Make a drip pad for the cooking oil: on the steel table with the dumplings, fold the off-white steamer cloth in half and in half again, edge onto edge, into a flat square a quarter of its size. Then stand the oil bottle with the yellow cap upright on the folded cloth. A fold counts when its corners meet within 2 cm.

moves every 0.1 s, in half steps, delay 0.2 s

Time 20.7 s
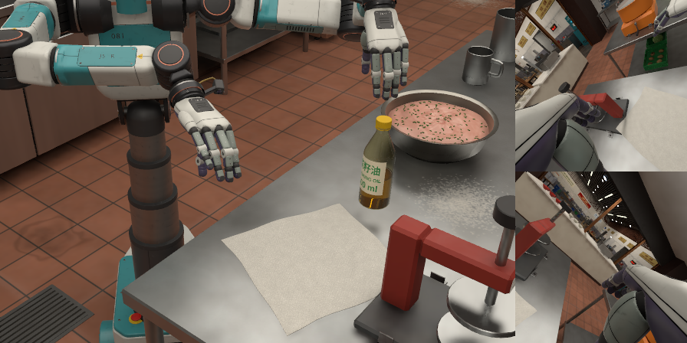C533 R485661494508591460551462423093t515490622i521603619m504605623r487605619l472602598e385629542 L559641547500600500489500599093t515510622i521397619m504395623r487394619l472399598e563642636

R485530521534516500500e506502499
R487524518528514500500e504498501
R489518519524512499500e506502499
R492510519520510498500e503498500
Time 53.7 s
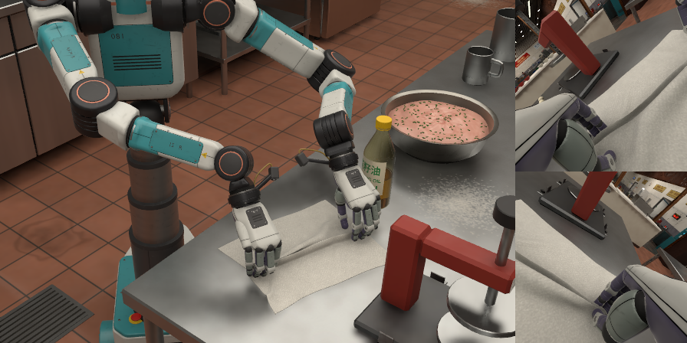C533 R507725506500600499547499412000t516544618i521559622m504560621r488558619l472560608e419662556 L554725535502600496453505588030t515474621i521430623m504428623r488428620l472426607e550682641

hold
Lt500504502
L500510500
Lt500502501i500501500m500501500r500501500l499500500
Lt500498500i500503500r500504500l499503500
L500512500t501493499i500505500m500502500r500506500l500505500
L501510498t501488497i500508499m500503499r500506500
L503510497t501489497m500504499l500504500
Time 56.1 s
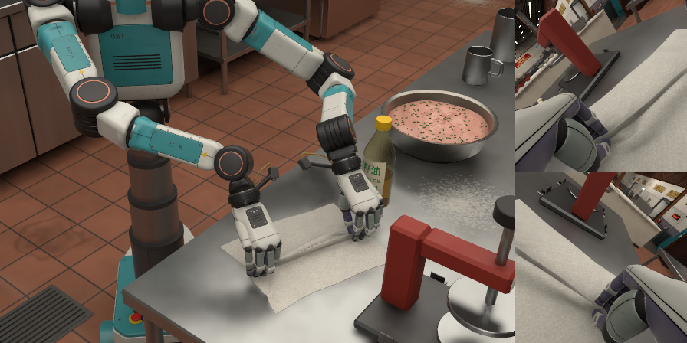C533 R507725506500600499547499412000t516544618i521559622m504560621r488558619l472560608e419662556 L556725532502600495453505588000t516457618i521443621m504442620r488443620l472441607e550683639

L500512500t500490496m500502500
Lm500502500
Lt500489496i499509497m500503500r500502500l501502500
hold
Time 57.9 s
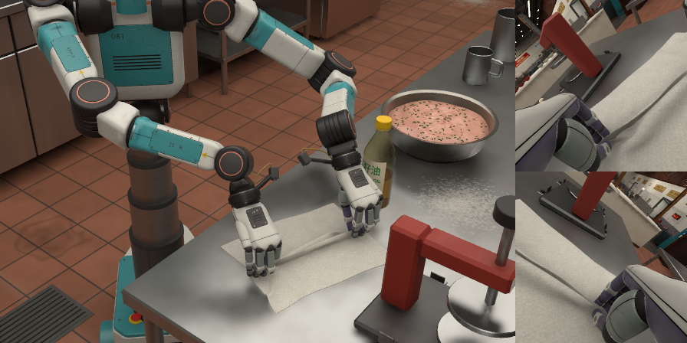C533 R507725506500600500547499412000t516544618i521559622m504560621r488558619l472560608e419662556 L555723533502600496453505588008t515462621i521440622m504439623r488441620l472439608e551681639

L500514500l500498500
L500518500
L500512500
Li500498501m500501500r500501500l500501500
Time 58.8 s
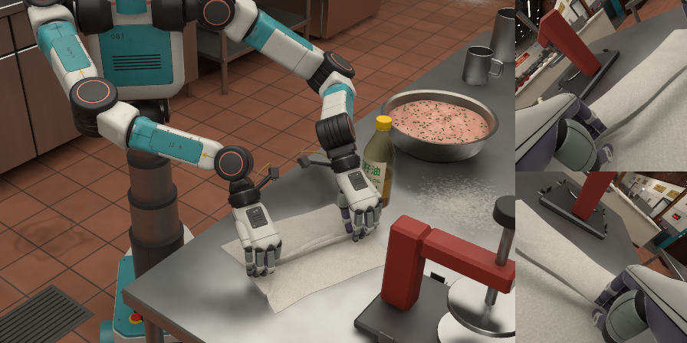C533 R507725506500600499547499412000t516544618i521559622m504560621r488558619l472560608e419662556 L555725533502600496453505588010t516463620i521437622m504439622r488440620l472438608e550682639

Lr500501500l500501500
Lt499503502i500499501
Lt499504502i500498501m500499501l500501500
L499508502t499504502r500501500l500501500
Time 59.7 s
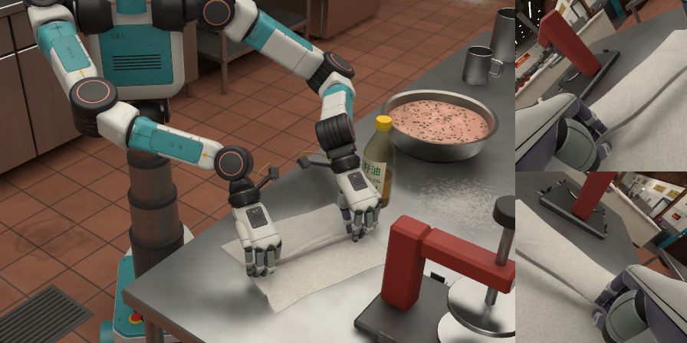C533 R507725506500600499547499412000t516544618i521559622m504560621r488558619l472560608e419662556 L555725533502600495453505588005t516460620i521438623m504442622r488444620l472442608e550682639

Lt499503502m500500501r500503500l500503500
L503510497t499499501i500504499m500504500r500506500l500507499
L504510495i500505499r500506500l500505499
Lt500498501m500505500r500506499l500504499
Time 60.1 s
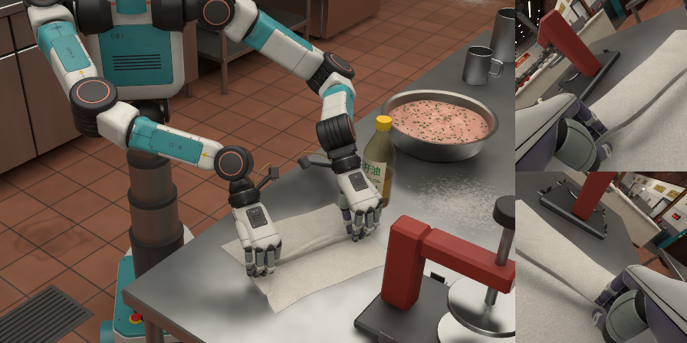C533 R507725506500600499547499412000t516544618i521559622m504560621r488558619l472560608e419662556 L555725533502600495453505588006t515462621i521440622m504442623r488443620l472441608e550682639

L504508498t500498501m500504500r500506500l500501500
Lt500498501i500504499m500504500r500505500l500499500
Lt500496500m500505500l501500500
Lt500495500i500505499m500506500l500502500
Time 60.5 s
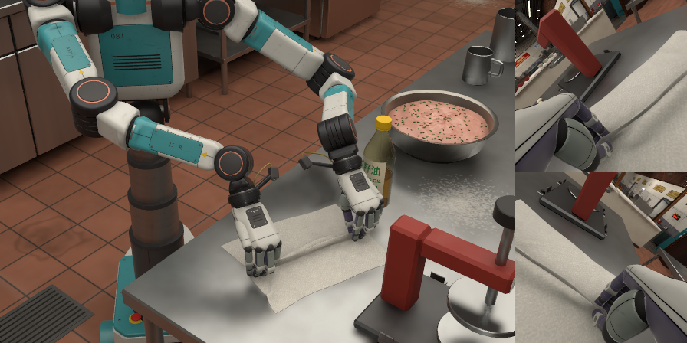C533 R507725506500600499547499412000t516544618i521559622m504560621r488558619l472560608e419662556 L556725532502600496453505588000t515460622i521444622m504446623r488450620l472446607e550682638

Lt500500499l500500501
Li500505499m500503499l500501500
Lt500499499l500503499
Lt500498500i500505499l500504499
Lt501492497i499503499m501504498l500503499
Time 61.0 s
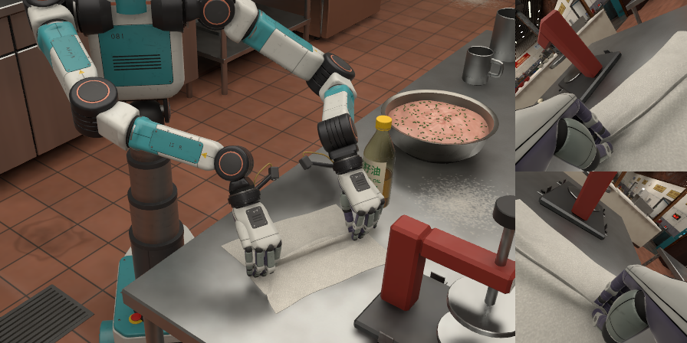C533 R507725506500600500547499412000t516544618i521559622m504560621r488558619l472560608e419662556 L556724531502600495453505588000t515462622i522447621m504450624r488452620l472446607e550682638

Lt501485494i499507497m501507497
Lt502480491i499510496m501508496
Li499510496
R499508502 L499508502t502481492
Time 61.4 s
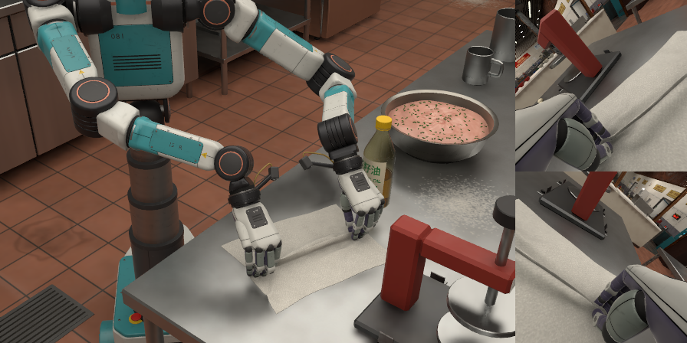C533 R507725506500600499547499412000t516544618i521559622m504560621r488558619l472560608e419662556 L556724532502600495453505588000t515461622i521447621m504450624r488452620l472450606e550682638

R498502499502498501500 L499502502
R498492496500498500500 L498492499498498499500
R498472493497498497500 L495474493497496497500
R496452489494496495500i499493498 L492456491495496496500
R497442485492494494500 L492442488494496495500
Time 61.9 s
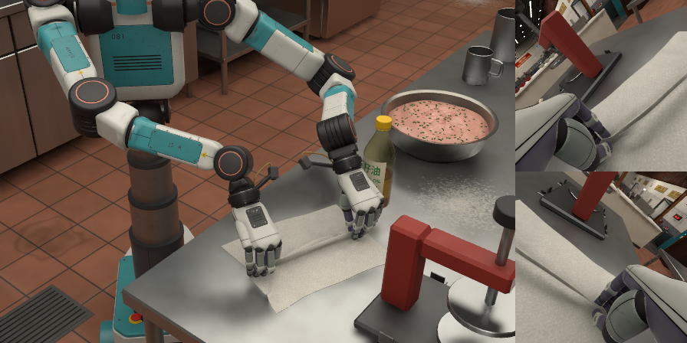C533 R507724505500600499548499412000t516544618i521559622m504560621r488558619l472560608e418661555 L556723531503600495452506587000t515461622i521447621m504450623r488452620l472450606e550683638

R497438482492494494500 L490436487492496494500
R496438473491494492500t501506498m500499500l500499500 L487438481490494494500
R493444465489492491500e477472484 L483444473490492494500
R492450454488490490500i500492498 L480452465489492491500
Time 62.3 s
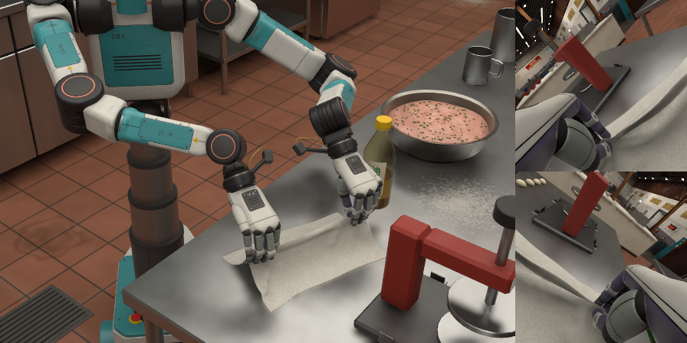C533 R507711501505600493552491415000t516545618i520559622m504560621r488558619l472560608e413657552 L554710528507599490449513585000t515461622i521447621m504450623r488452620l472450606e551681635

R488456443489490488500m500498500r500499500 L476458460488490490500
R487460440487490487500 L473460457486490491500
R487462437485490487500l500499500 L475460455486490491500
R486462436485490487500t501507497r500499500 L475462455485490490500
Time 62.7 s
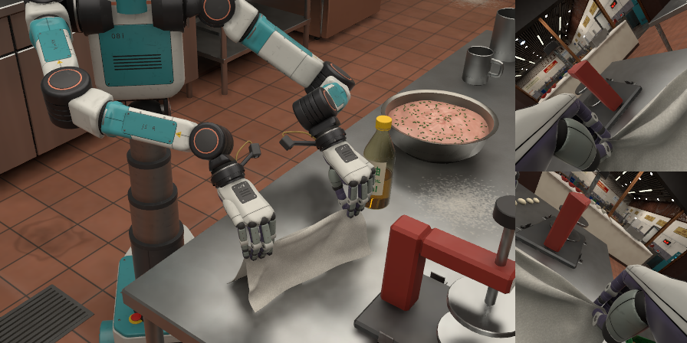C533 R505700490514598485556480420000t516545618i521559622m504560621r488557619l472559608e409652549 L550700520515597482444523580000t515461622i521447621m504450623r488452620l472450606e548683627

R487462437485490487500i500491497 L475464455485490490500
R488466443486490488500 L476466460488490490500
R490472453488492490500 L481470466489492491500
R493480465491494492500 L486480476491496495500
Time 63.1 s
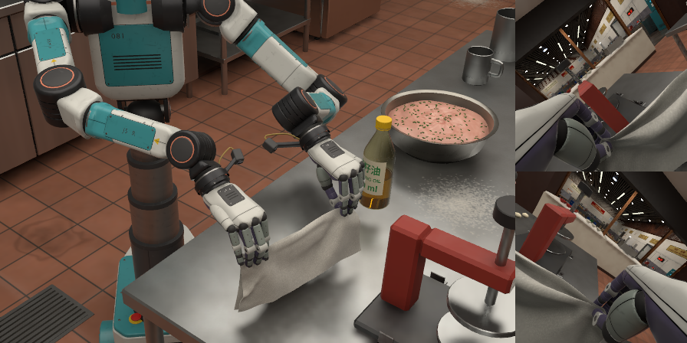C533 R503691475525594476560466428000t516545618i521559622m504559622r488556619l472558608e406651547 L544692509523593473441536572000t515460622i521447621m504450623r488452620l472450606e542687615

R497486479494496495500 L490488487494498498500
R499492492i499491498 L497494495498498499500
hold
hold
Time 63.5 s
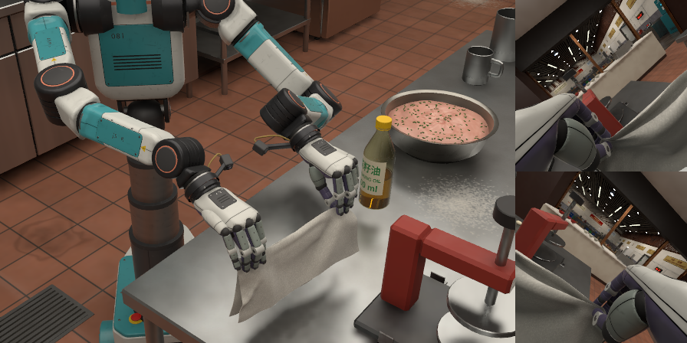C533 R502687468530591472561459433000t517545618i521559622m504559622r488556619l472558608e407650547 L542688504528591469440542568000t515460622i521447621m504450623r488452620l472450606e539688608

R500500500t501509497i499490497m501497499r500498500l501498500
L499498502
hold
hold
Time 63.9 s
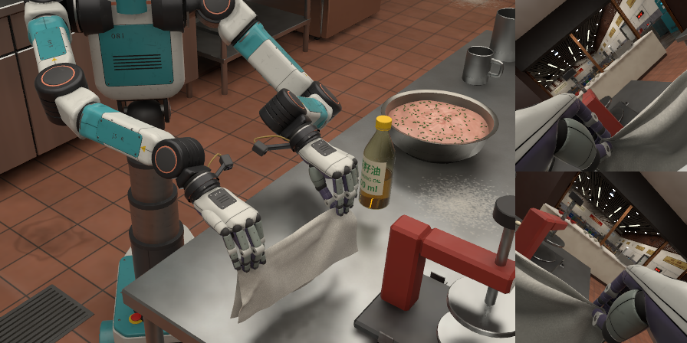C533 R502687468530591472561458433000t516545618i521559622m504559621r488555619l472557608e407650548 L542688504528591469439541568000t515460622i521447621m504450623r488452620l472450606e538688608

R499498502
hold
hold
hold
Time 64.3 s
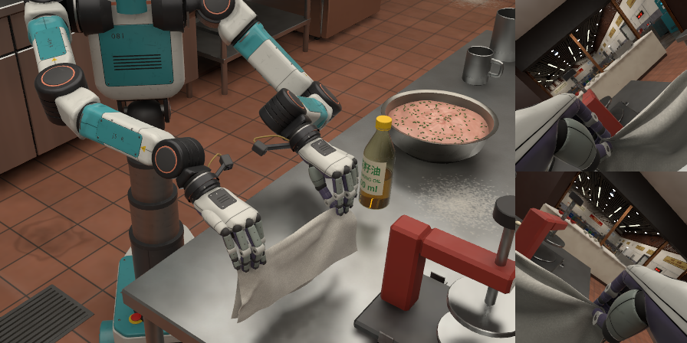C533 R502687468530591472561458433000t516545619i521560622m505559622r488554619l473556607e407650548 L542688504528591469439541568000t515460622i521447621m504450623r488452620l472450606e538688608

hold
R495508506 L495506506498500499500
R488518514498500499500e472508493 L488516514497500497500
R480530525495500496500 L478530523495500496500
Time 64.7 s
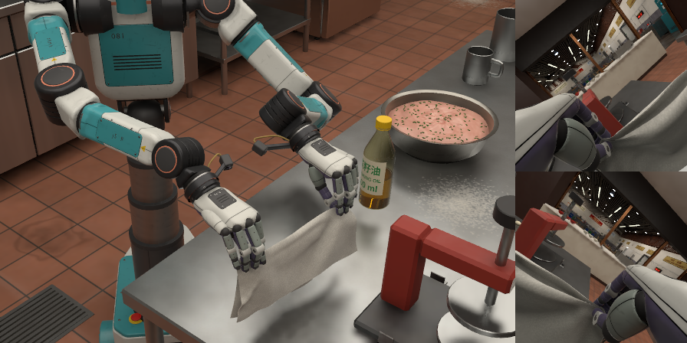C533 R502688468530591471561458433000t516545619i521560622m505559622r488554619l473556607e407650548 L542688504528591469439542568000t515460622i521447621m504450623r488452620l472450606e538688608

R472540534494500495500 L472540531494500495500e499520538
R465546539495500493500 L466544537494500495500e498522543
R464546540497500495500 L464544540495500496500e495524543
R464546543495500496500 L461546543495500496500
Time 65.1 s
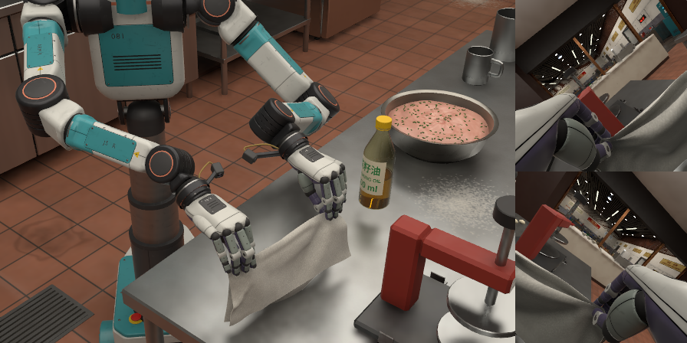C533 R497695474533589468560454434000t516545619i521560622m505559622r488554619l473556607e397655546 L537695510531589466441546566000t515460622i521447621m504450623r488452620l472450606e538691614

R461544543495500496500 L461544543495500496500
R461544543495500496500 L463544542495500496500
R463544542495500496500 L463544542495500496500
R463544542495500496500 L463544542495500496500
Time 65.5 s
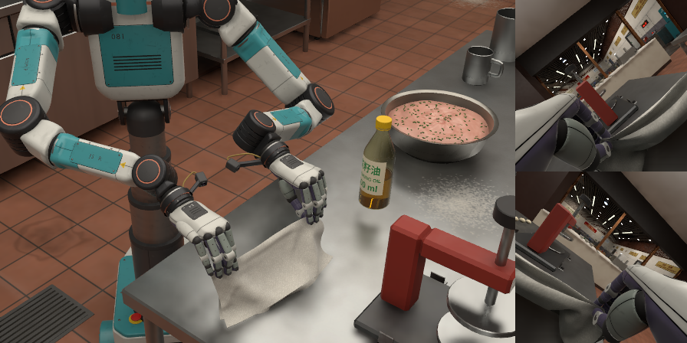C533 R488705483536587465558450436000t516545619i521560622m505559622r488554619l473556607e383669549 L529705519533586462442550564000t515460622i521447621m504450623r488452620l472450606e536697624

R463544542495500496500 L463544542495500496500e486516535
R464540543497500495500 L461540543497500497500e487514534
R465536541498500496500 L464536543498500496500e483514533
R467530540497500497500 L465528539497500497500e483514530
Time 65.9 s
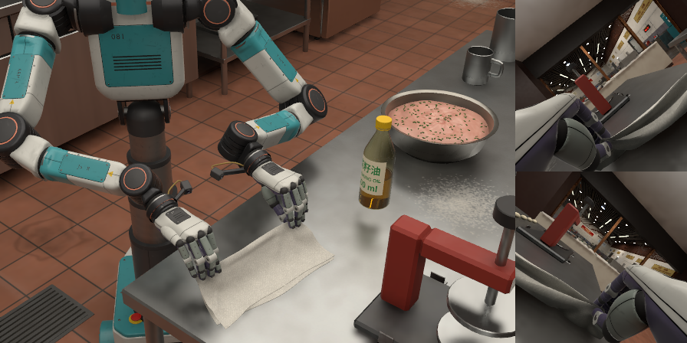C533 R480715492538584462556446437000t516545619i521560622m505559622r488554619l473556607e373682556 L520715528536584459444554562000t515460622i521447621m504450623r488452620l472450606e533701632

R468522536497500497500 L469522534497500497500e485512524
R477516525 L477516525e489508517
R487510515498498499500 L486510517498500499500
R494504508
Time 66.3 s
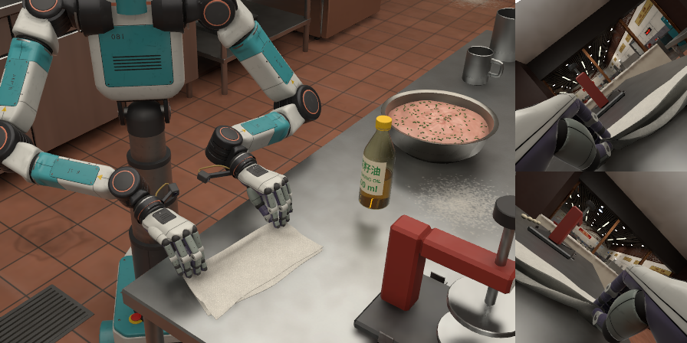C533 R473721500540582460555443438000t516545619i521560622m505559622r488554619l473556607e364690564 L513721536538582457445557561000t515460622i521447621m504450623r488452620l472450606e530704639

R497502503500500500500
R500498500
hold
Ll501502500
L499498502t501486495i499507498m500505498r500498500l501500500
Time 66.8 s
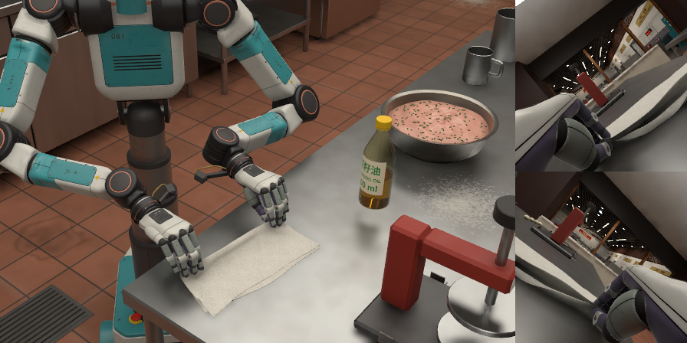C533 R472722502541582460555443439000t516545619i521560622m505559622r488554619l473556607e362692566 L512722538538582457445557561000t515460622i521447621m504450623r488452620l472450606e529705641

Lt500494498i499501500m500499499r500493501l500495501
Lt499500500i500498501m500494500r500491501l499491502
Lt500501500i500497501m501494499l499493501
Lm501495499r500496499l500495501
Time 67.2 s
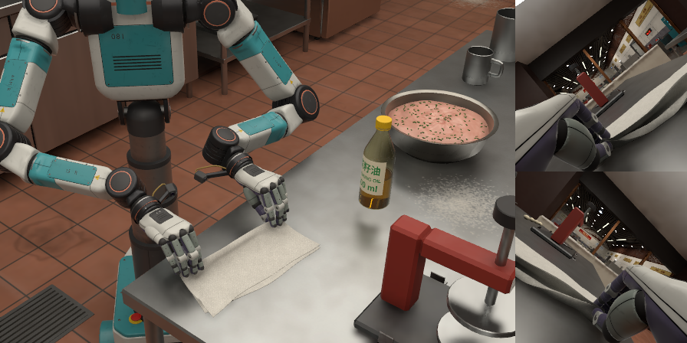C533 R472722502541582460555443439000t516545619i521560622m505559622r488554619l473556607e362692566 L512722538538582457446557561000t515460622i521446621m504448624r488448620l472448607e529705641

Rt501507497i500490497 Lm500498499r500499499
R499498502t500504499i500491498m500498500 L499498502t500503500i500497501m500498500r500498499l501496500
R497496503t500503499i500492498 Lt500502500i500498500l501498500
R497496503t499500500i500494499m500499500r500502500l500502500 L497496503t500505500i500496501m500496500r500495500l500496500
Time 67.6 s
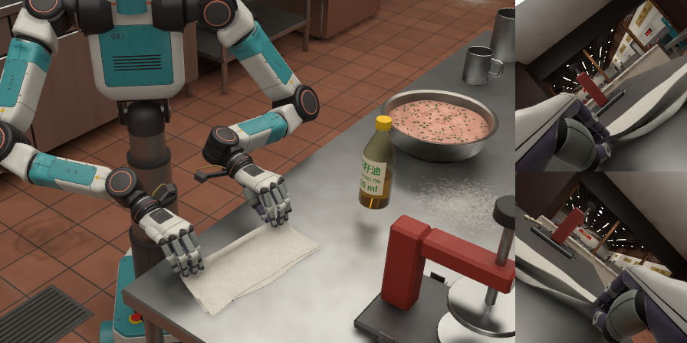C533 R472722502541582460555443439000t516545619i521560622m505559622r488554619l473556607e362692566 L512722538538582457445557561003t515461622i521443622m504443622r488443620l472441608e529705641

R499496502t499495501i500499499m499501500r500505500l500504500 L497496503500498500500t500502500i500499500m500498500r500498500l500498500
R499494502t499488503i500505501m499505501r500507500l498512501 L499496502t500504500i500496501m500496500r500496500l500496500
R497494503t500492503i500503501m500501501r500504500l500505500 L499496502t500502500i500498500m500498500r500498500
R497496503t500491502i500505501m500504501r500505500l500505500 L497496503t500505500i500495501m500495500r500495500l500495500
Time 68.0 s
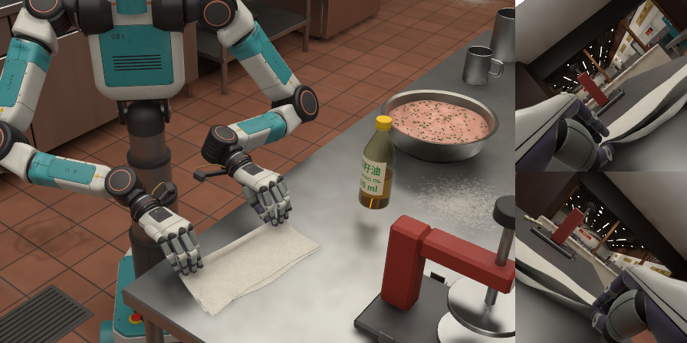C533 R471721502541582460555443439002t515541620i521558622m504559622r488557619l473559608e361691566 L511721538538582457445557561010t515465622i521440622m504440623r488439620l472437608e528705641

R497496503t500498500i500501500m500501500r500502500l500501500 L496494505503500500500t500502500i500498500m500498500r500499500l500499500
R495488506503500503500t500496500i500504501m500504500r500505500l500504500 L495488506506500502500t500504500i500496500m500496500r500496500l500496500
R492480509508500506500t500500499i500501500m500500499r500501500l501500500e487470478 L492480509509500508500t500501500i500499500m500499500r500499500l500499500
R487470515512500510500t500496500i500503500m500503500r500504500l501502500e482452469 L487470515516500516500t500504500i500496500m500496500r500496500l500496500
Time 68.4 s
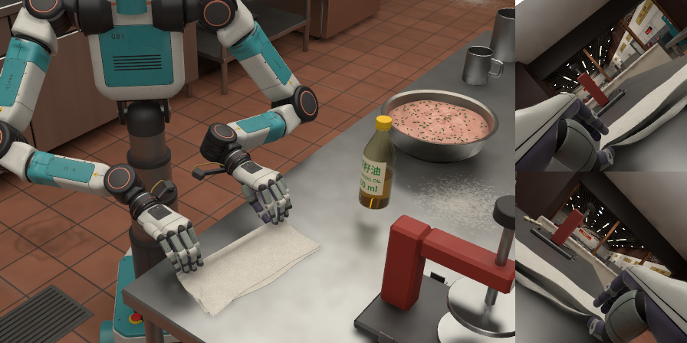C533 R471720503541582460555443439015t515533622i521562623m504563623r488563619l472566608e360691566 L511720539538583459445556562018t515469622i521436623m504436623r488436620l473434608e528705641

R482462519515500513500t500499500i500501500m500501500r500501500l500500499 L485460518520500519500t500502500i500498500m500499500r500499500l500498500
R484454516516500516500t500495500i500504500m500504500r500504500l500504500 L488454514523504519500t501505500i500495500m500495500r500495500l500495500
R490452512516500516500t500498500i500502500m500502500r500501500l500502500 L495452506526508519500t501502500i500499500m500499500r500499500l500499500
R496448505517500514500t500495500i500505500m500505500r500504500l500505500 L504448495524510518500t500504500i500496500m500496500r500496500l500496500
